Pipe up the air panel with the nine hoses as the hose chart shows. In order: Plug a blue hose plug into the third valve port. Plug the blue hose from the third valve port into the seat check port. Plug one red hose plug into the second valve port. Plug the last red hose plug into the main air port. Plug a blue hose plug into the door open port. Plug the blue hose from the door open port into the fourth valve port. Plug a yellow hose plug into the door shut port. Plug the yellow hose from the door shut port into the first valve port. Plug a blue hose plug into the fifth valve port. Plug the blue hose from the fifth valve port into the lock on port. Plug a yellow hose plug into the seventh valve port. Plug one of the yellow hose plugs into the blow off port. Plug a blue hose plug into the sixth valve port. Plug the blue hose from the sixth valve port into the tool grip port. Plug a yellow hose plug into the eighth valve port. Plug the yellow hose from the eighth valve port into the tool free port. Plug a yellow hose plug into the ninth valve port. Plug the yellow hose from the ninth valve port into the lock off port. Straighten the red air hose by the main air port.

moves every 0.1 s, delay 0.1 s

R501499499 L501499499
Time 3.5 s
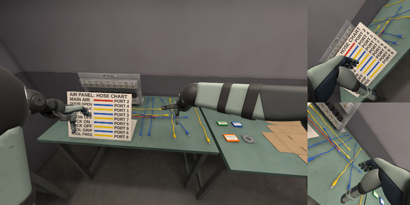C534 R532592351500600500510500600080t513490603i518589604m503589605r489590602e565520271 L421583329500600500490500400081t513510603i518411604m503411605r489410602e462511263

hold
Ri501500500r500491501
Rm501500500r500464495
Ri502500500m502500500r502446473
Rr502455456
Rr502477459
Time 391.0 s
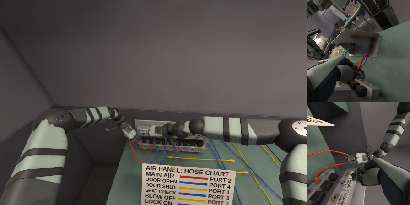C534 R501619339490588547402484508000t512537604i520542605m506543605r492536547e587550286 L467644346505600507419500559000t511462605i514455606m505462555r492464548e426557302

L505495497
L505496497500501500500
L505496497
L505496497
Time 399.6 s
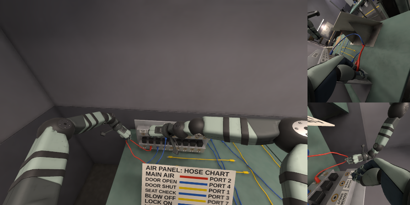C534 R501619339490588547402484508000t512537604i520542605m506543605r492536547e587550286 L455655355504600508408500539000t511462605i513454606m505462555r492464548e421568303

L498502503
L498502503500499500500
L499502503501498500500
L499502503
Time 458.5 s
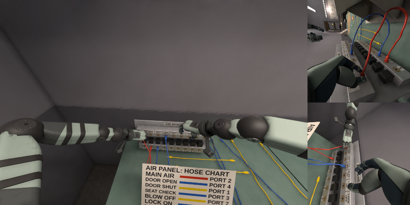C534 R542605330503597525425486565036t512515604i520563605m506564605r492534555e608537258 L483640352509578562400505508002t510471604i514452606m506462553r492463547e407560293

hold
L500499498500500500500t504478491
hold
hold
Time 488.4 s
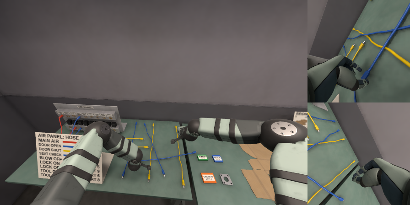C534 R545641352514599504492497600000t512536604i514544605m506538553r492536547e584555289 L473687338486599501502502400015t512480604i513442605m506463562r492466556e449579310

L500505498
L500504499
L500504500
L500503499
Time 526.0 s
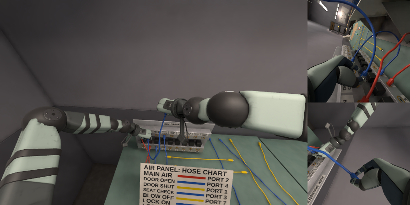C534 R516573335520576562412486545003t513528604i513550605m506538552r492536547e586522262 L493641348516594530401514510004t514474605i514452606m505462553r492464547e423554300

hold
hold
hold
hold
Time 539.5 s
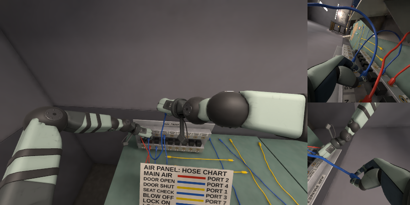C534 R516573335520576562412486545003t514528604i513549605m506538552r492536547e586522262 L493641350516594530401514510004t514473605i514452606m505462553r492464547e424554300

L501500500
hold
L501499500
L501499500
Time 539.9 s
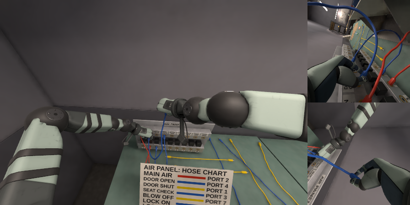C534 R516573335520576562412486545003t514528604i513549605m506538552r492536547e586522262 L494641350516594530401514510004t514473605i514452606m505462553r492464547e424554301

L501499501
hold
L500499500
L500499500
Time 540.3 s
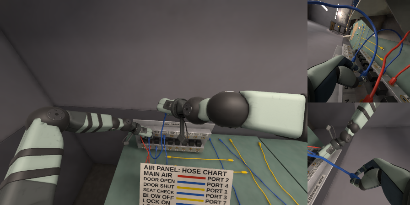C534 R516573335520576562412486545003t514528604i513549605m506538552r492536547e586522262 L494641351516594529401514510004t514473605i514452606m505462553r492464547e425554301

Lt500487496
hold
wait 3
Rt500511497 L501499500
hold
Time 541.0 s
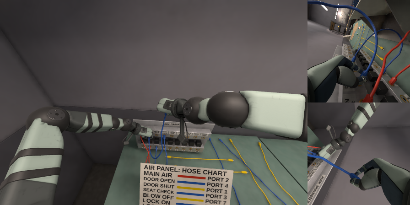C534 R516573335520576562412486545003t514528604i513549605m506538552r492536547e586522262 L494641351516594529401514510004t514473605i514452606m505462553r492464547e425554301

hold
hold
hold
hold
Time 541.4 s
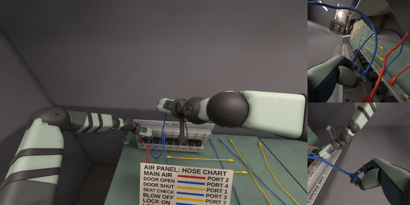C534 R516573336520576562412486545003t513528605i513549605m506538552r492536547e586522262 L494641351516594529401514510004t514473605i514452606m505462553r492464547e425554301

hold
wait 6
Lt499488496i502513495
hold
hold
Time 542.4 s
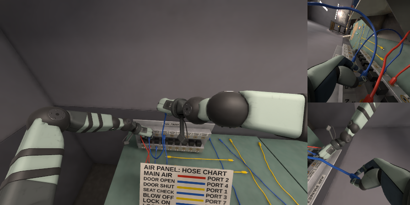C534 R516573336520576562412486545003t513528605i513549605m506538552r492536547e586522262 L494641351516594529401514510004t514473605i514452606m505462553r492464547e425554301

hold
hold
hold
hold
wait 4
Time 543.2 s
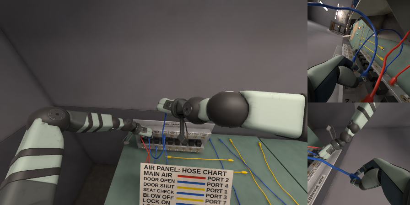C534 R516573336520576562412486545003t513528605i513549605m506538552r492536547e586522262 L494641351516594529401514510004t514474605i514453606m505462553r492464547e425554301

hold
hold
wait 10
Rt502511497i501490497
hold
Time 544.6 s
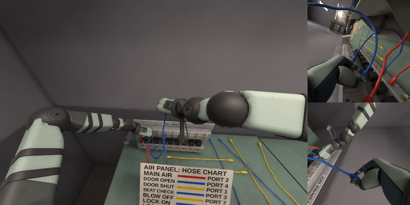C534 R516573336520576562412486545003t513528605i513549605m506538552r492536547e586522262 L494641351516594529401514510004t514474605i514453606m505462553r492464547e425554301

L500499500502499500500e496503500
L500498500504499500500
L499498500505498499500
L500497500505498499500
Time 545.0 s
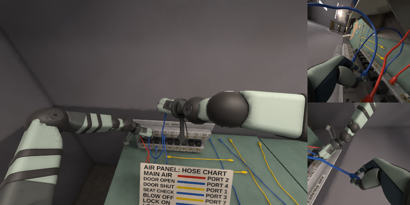C534 R516573336520576562412486545003t513529605i513550606m506538552r492536547e586522262 L494641351516593532401514509004t514474605i514453606m505462553r492464547e424555301

L500498500505498500500
L500498500505499500500
L500498500505499500500
L500498500505498499500
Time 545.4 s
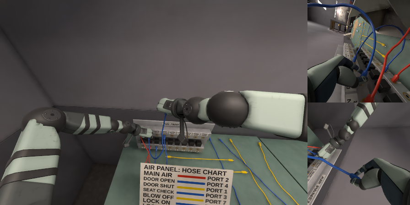C534 R516573336520576562412486545003t513529605i513550606m506538552r492536547e586522262 L494640351516591538401514508004t514474605i514453606m505462553r492464547e422554300

L500498500506498499500
L499498500505498500500
hold
hold
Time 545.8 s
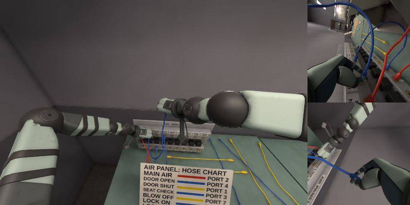C534 R516573336520576562412486545003t513529605i513550606m506538552r492536547e586522262 L494640352515588545401514506004t514474605i514453606m505462553r492464547e421554300

hold
hold
Lt499479493i503520491
Lt501471488i505527485
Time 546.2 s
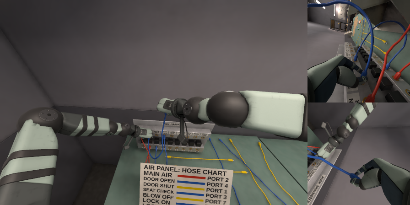C534 R516573336520576562412486545003t513529605i513550606m506538552r492536547e586522262 L494640352515588545401514506004t514474605i515453606m505462553r492464547e421554300

Lt501470487i505528484
hold
hold
L501499502
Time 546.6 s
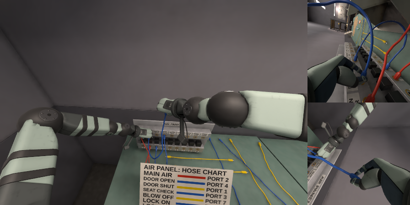C534 R516573336520576562412486545003t513529605i513550606m506538552r492536547e586522262 L494640352515588545401514506003t513473605i514453605m505462553r492464547e421554300

hold
L501499502
L501499502
hold
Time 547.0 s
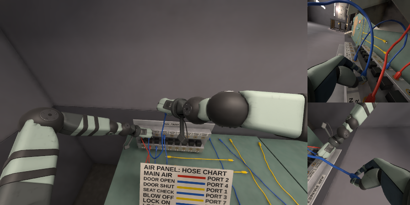C534 R516573336520576562412486545003t513529605i513550606m506538552r492536547e586522262 L494640352515588545401514506003t513473605i514453605m505462553r492464547e422554300

L500498503
L500499504
L501499504
L501499504
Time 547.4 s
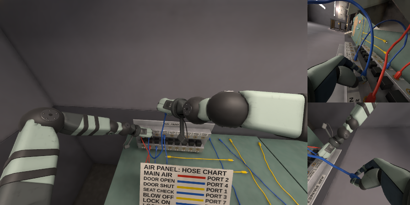C534 R516572336520576562412486545003t513529605i513550606m506538552r492536547e586522262 L494640353515588545401514506003t513473605i514453605m505462553r492464547e422554300

L501499505
hold
L500499506
hold
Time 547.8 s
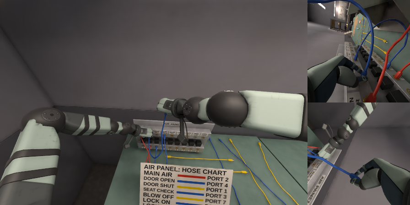C534 R516572336520576562412486545003t513529605i513550606m506538552r492536547e587522263 L494640354515588545401514506003t514473605i514453605m505462553r492464547e422554301

L500499507
L500499507
L500499508
Rt500510497i502489496 L500499508
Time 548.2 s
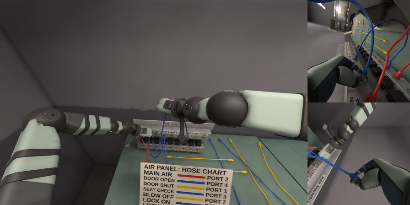C534 R516572336520576562412486545003t513529605i513550606m506538552r492536547e586522263 L494640354515588545401514506003t515473605i514453605m505462553r492464547e423555301

L500499508
L500499508
hold
hold
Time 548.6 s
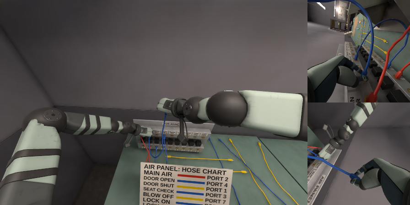C534 R516572336520576562412486545003t513528605i513550605m506538552r492536547e586522264 L494640355515588544401514507003t516473605i514454605m505462553r492464547e423555302

Lt498471487
hold
L500499506
L500499507
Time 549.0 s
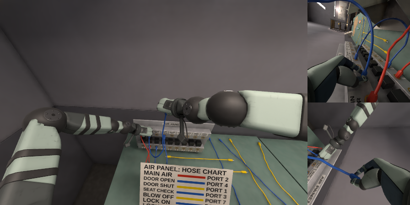C534 R516573336520576562412486545003t512528605i513550605m506538552r492536547e586522263 L494640355515588545401514507003t515473605i514454605m505462553r492464547e423555301

hold
L500499508
L500499509
L500499509
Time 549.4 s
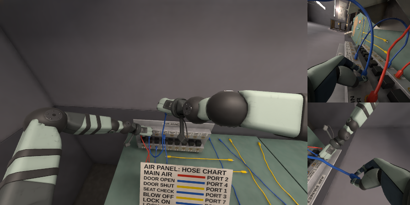C534 R516572336520576562412486545003t512528605i513550605m506538552r492536547e586522264 L494640356515588545401514507003t515473605i514454605m505462553r492464547e423555302

Lt502470486i505526485
hold
hold
Rt502510496
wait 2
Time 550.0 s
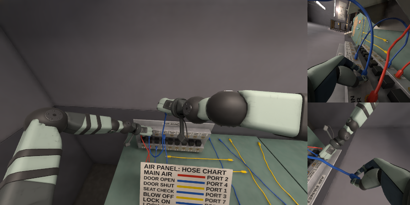C534 R516572336520576562412486545003t512528604i513550605m506538552r492536547e587522264 L494640356515588545401514507003t516473605i514454605m505462553r492464547e423555302

hold
hold
hold
hold
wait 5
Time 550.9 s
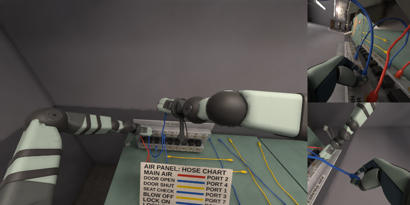C534 R516572336520576562412486545003t513528604i513549605m506538552r492536547e587522264 L494640356515588545401514507003t516473605i514454605m505462553r492464547e423555302

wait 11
Rt503510497
hold
hold
hold
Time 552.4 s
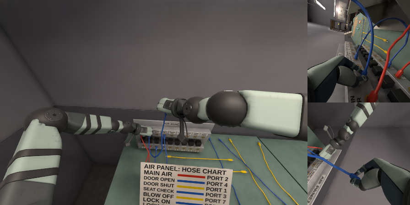C534 R516572336520576562412486545003t514528604i513549605m506538552r492536547e587522264 L494640356515588545401514507003t516473605i514454605m505462553r492464547e423555302

hold
hold
hold
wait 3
Rt500510497 L500499508
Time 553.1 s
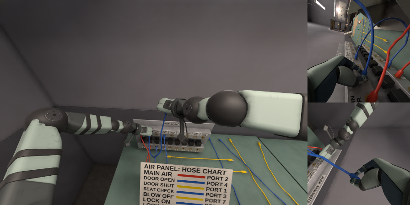C534 R516572336520576562412486545003t514528604i513549605m506538552r492536547e587522264 L494640356515588545401514507003t516473605i514454605m505462553r492464547e423555302

L500499506t500472487i504525487
L500499505t500473488i504523488
L500500504t500474489
L500500503i504522489
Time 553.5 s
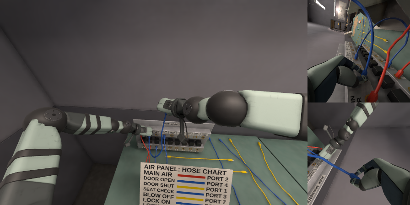C534 R516573336520576562412486545003t514528604i513549605m506538552r492536547e587522263 L494639355515588545401514507003t516473605i514453605m505462553r492464547e423555302

L500499502t500475490
L500499501i504521490
L499500500
L499500499
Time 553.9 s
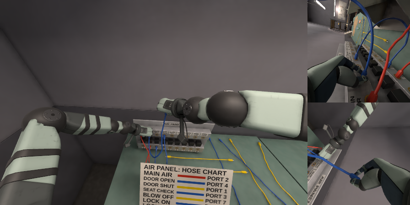C534 R516573336520576562412486545003t513528604i513549605m506538552r492536547e586522263 L494639354515588545401514506003t515473605i514453605m505462553r492464547e423554301

L500499498t501476491i504521490
L500499497
L500499496
L500500495
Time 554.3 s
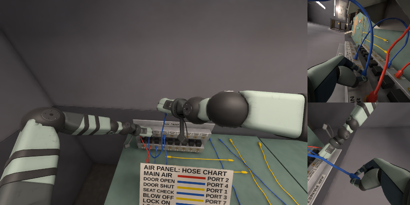C534 R516573335520576562412486545003t513528604i513549605m506538552r492536547e586522262 L494639353515588546401514506003t514473605i514453605m505462553r492464547e422554300

R500499498 L500500494
L500499494
hold
hold
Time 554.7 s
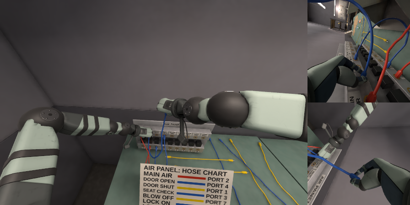C534 R515573335520576562412486545003t513528604i513549605m506538552r492536547e586522261 L494639353515588546401514506003t513473605i514453606m505462553r492464547e422554299

Lt504476491
hold
L500499498500500500500
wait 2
Lt505477490
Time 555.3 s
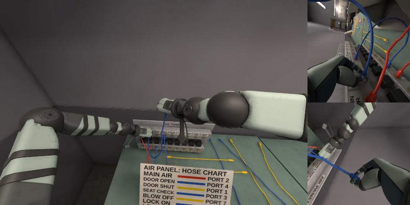C534 R515572335520576562412486545003t513528604i513549605m506538552r492536547e586521261 L494639353515588546401514505003t513473605i514453606m505462553r492464547e422554299

R500497499 L500499499
hold
hold
hold
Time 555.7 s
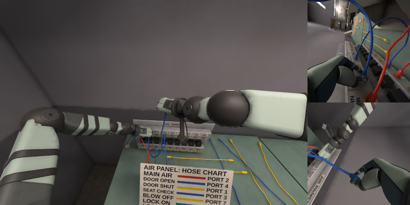C534 R515572335520576562412486545003t513528604i513549605m506538552r492536547e586521261 L494639353515588546401514506003t514473605i514453606m505462553r492464547e422554299

R500497498
hold
hold
hold
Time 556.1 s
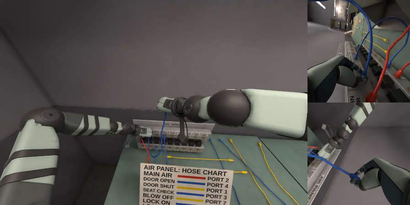C534 R515571335520576562412486545003t513528604i513549605m506538552r492536547e586521261 L494639353515588546401514506003t514473605i514453606m505462553r492464547e422554299

L500499499t504481493i503517492
Lt501493498i501507498
Lt500501500i501500500
Li501499500
Lt500501500
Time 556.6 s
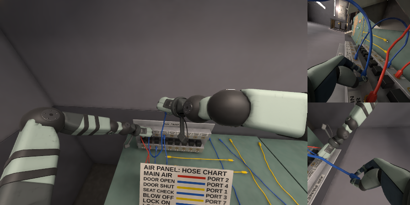C534 R515571335520576562412486545003t513528604i513549605m506538552r492536547e586521261 L494639354515588546401514506005t514474605i514451606m505462553r492464547e422554300

Li499499500
Lt500502500i499498500
Lt500506499i499493499m500500502r500501502
Lt499508500i499489499m500499503r500501504
Lt499505500i499491500m500500504r500502505
Lt499502500i500495500m500501506r500501505
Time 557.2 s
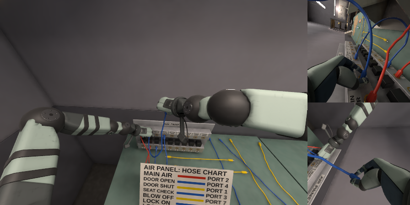C534 R515571336520576562412486545003t513528604i513549605m506538552r492536547e586521261 L494639354515588546401514506013t514479605i513445605m505462554r492465549e422554300

Li500499500r500501504
Lm500501503r500500503
Lm500500503r500500502
Lm500500502
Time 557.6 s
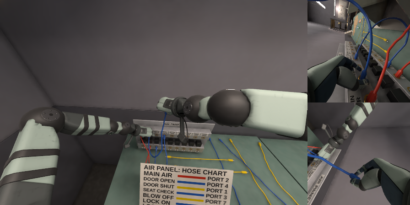C534 R515571335520576562412486545003t513528604i513549605m506538552r492536547e586521261 L494639354515588546401514506017t513481605i513440605m505463561r492466555e422554300

hold
Lm500500501
hold
hold
L500498498
L500495498500501500500
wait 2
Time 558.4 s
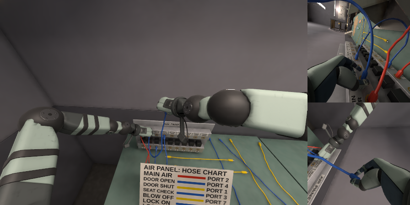C534 R515571335520576562412486545003t513528604i513549605m506538552r492536547e586521261 L494638353515588546401514506017t513481605i513440605m505463562r492466555e422553299

hold
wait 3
R503505499 L501498495
R505511500499500501500 L501496492
R509514500498499501500 L500493492
